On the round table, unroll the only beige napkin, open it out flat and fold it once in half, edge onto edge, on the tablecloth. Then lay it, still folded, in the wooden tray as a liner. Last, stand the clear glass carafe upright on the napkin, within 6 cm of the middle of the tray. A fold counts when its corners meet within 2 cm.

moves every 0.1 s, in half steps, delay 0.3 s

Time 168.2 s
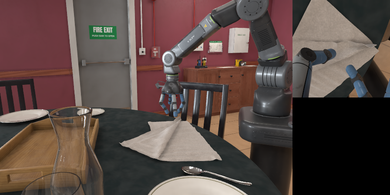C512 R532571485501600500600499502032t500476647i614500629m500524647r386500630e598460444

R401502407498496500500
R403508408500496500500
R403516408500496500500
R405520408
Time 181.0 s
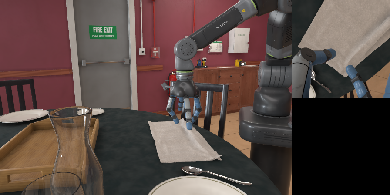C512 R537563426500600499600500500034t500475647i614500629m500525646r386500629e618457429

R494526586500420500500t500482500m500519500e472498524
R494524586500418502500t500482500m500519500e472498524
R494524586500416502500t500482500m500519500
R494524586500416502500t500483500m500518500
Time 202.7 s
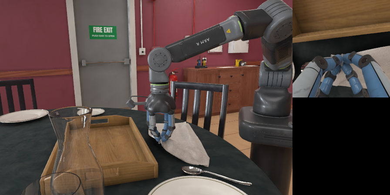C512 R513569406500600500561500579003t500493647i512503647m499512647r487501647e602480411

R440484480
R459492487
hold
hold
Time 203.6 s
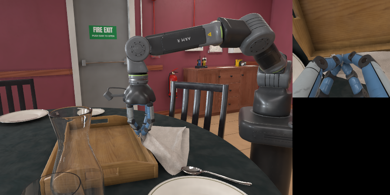C512 R498562401500600500561500579003t500493647i512503647m499512647r487501647e588490416

R441536501
R451544500
R463550502
R477554502
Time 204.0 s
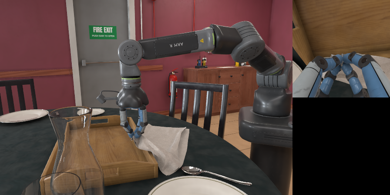C512 R492565401500600500561500579002t500493647i512503647m499512647r487501647e582495418

R488556502
R492552499
R494544499
R496528499
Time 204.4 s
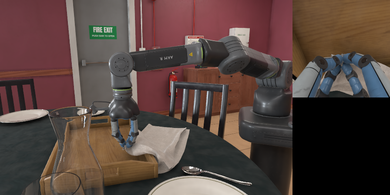C512 R486574401500600500561500579002t500493647i512503647m499512647r487501647e574506423

hold
R500504500
hold
hold
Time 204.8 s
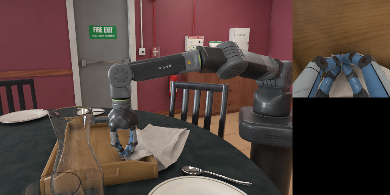C512 R485581401500600500561500579002t500493647i512503647m499512647r487501647e573510423

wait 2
Rt500519487i471497481m501473481r528499481
Rt500502494i490497491m501491491r510499491
Rt500482499i512497498m501513498r488499498
Rt500477500i521498500m501522501r481499500
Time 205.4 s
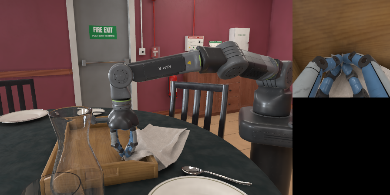C512 R485581401500600500561500579003t500493647i512503647m499512647r487501647e573510423

Rt500474501i523499502m501525503r478500502
Rt500487501i514500502m500514502r487500502
Rt500496500i505500500m500505500
hold
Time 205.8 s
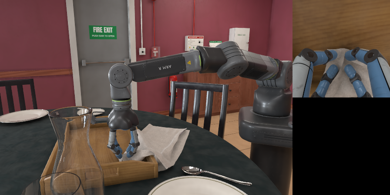C512 R485581401500600500561500579034t500475646i525500646m500525646r475500646e573510423

Ri499500500m500499500
hold
R500488500
R500464502
R503440509500502500500
R507424521
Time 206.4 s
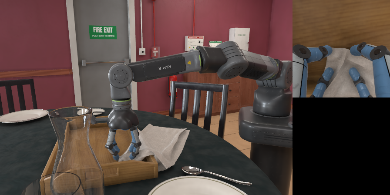C512 R485581401500600500561500579051t500467647i533500647m500533647r467500647e573510423

R515430545500506500500
R524450577500510500500
R534470605500512500500
R538482619500514500500
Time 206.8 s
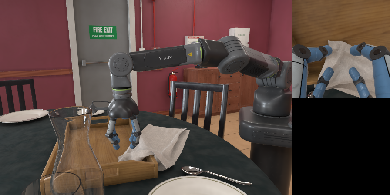C512 R485571404500600500562500579051t500467647i533500647m500533647r467500647e574506424

R539488624500514500500
R537492623500514498500
R538500619500514498500
R538508616502516498500
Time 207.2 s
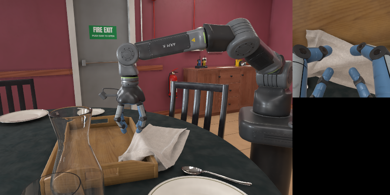C512 R491565421500600499567501574050t500467647i533500647m500533647r467500647e581492422

R538516614502516500500
R537520609502516500500e504482513
R537522609500516500500
R535524607500516500500
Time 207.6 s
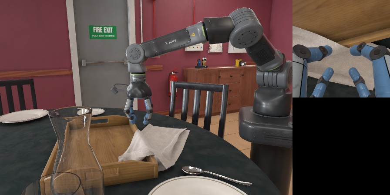C512 R497566442500600499574500568050t500467647i533500647m500533647r467500647e584484425

R533522596500516500500
R526518579500512498500
R518512553500508498500
R509506530
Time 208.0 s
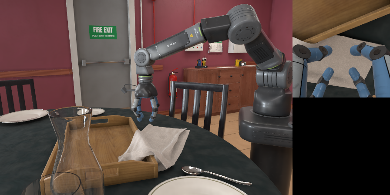C512 R503570461500600499580501560050t500467647i533500647m500533647r467500647e585481428

R504502511502502500500
hold
hold
hold
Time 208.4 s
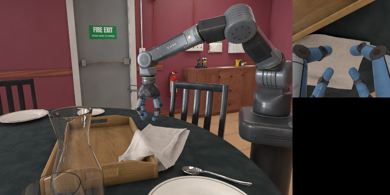C512 R506571469501600499583500556050t500467647i533500647m500533647r467500647e584480431

R502516511500506500500
R505532521500512500500
R509546534500516500500
R508552536500518500500
R507550530500514500500
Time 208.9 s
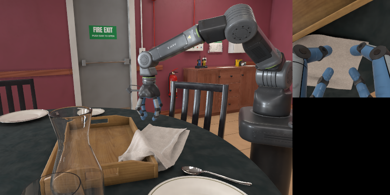C512 R506572470500600500583500556050t500467647i533500647m500533647r467500647e584480431

R505546519
R503538509500504500500
R501532504
R500520502
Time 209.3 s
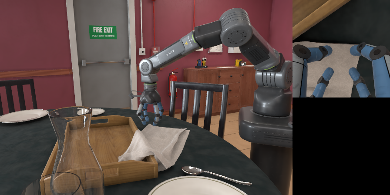C512 R508580476500600500588500547050t500467647i533500647m500533647r467500647e580483432

hold
hold
Rt500503500i497500500m500497500r504500500
Rt500505500i495500500m500495500r506500500
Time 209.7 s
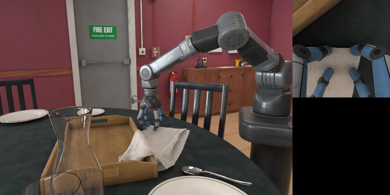C512 R508586477501600500589500546050t500467647i533500647m500533647r467500647e578485433

Rt500505500i495500500
Rt500505500i495500500m500495500r506500500
Rt500505500i495500500m500495500r506500500
Rt500505500i495500500m500495500r506500500
Rt500505500i495500500m500495500r506500500
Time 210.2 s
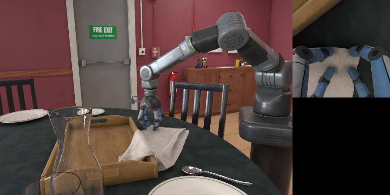C512 R508586477500600500589500546043t500471647i529500647m500529647r471500647e578486433

Rt500505500i495500500m500495500r506500500
Rt500505500i495500500m500495500r506500500
Rt500505500i495500500m500495500r506500500
Rt500505500i495500500m500495500r506500500
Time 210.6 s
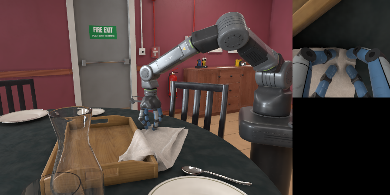C512 R508586477500600500589500546031t500477647i523500647m500524647r477500647e578486433

Rt500505500i495500500m500495500r506500500
Rt500505500i494500500m500495500r506500500
R502504500t500506500i494500500m500494500r507500500
Rt500506499i494500499m500493499r507500499
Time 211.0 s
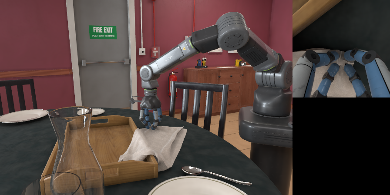C512 R508586477500600500589500546020t500483647i518500647m500519647r483500647e578485433

Rt500507499i493500499m500493499r508500499
Rt500507499i494500499m500493499r508500499
Rt500502499i493500499m500497499r503500499
Ri492500499
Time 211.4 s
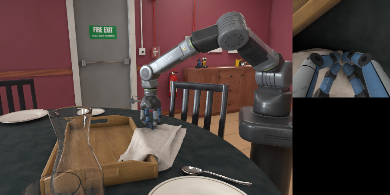C512 R508586477500600500589500546011t500488648i512500647m500515648r489500648e578485433

R502506500500500500500t500510495i489500494m500488494r513499493
Rt500518491i479500486m501476487r524500486
Rt500525485i470500477m501467478r534500476
R500506498t500525484i468500476m500466476r535500475
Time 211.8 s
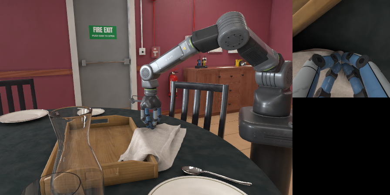C512 R508586477500600500589500546010t500488648i510500649m499514648r490500648e578485433

Rr534500475
R500500500
R500484500
R496466501
R488448502500496500500
R479440505500490500500
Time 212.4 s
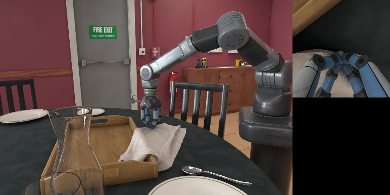C512 R508586477500600500589500546007t500490648i509500647m500513648r491500648e579485433

R466436509500484500500
R456434511500480500500
R448436510500478500500
R440444507500476502500
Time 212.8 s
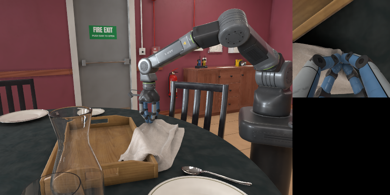C512 R506577477500600500587500549007t500490648i509500647m500513648r491500648e580483434

R431460499499472508500
R422474494500468514500
R419486489499468518500
R415494488499468520500
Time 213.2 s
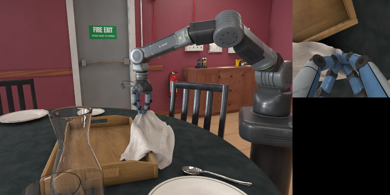C512 R496567479500600500580500560007t500490648i509500647m500513648r491500648e577483439

R413496488499468520500
R417496487499470520500
R427496488499474518500
R445496491500480514500
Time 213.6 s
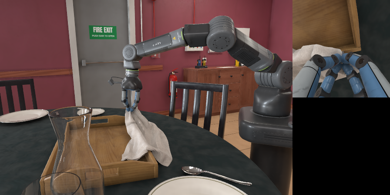C512 R482564477490599498567508574007t500490648i509500647m500513648r491500648e573486444

R466498497
hold
R496500499500498502500
hold
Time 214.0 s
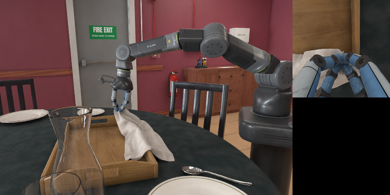C512 R470563475481598496554514583006t500491648i509500647m500513648r491500648e569492449

hold
R481502491500496510500
R460504481499494518500
R440508470500490528500
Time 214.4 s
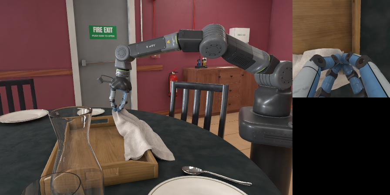C512 R469563475480598495553515584006t500491648i509500647m500513648r491500648e568492450

R428508466499490532500
R425510462499488534500
R423512463498488536500
R424516468499488534500
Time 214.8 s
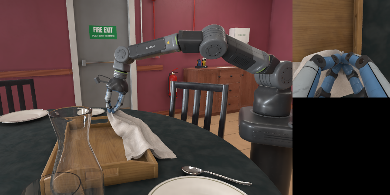C512 R462564471470595494547520586006t500491648i509500647m500513648r491500648e568493450

R426520470499490534500
R431528475498494528500
R434532479496498526500
R440538484494500523500
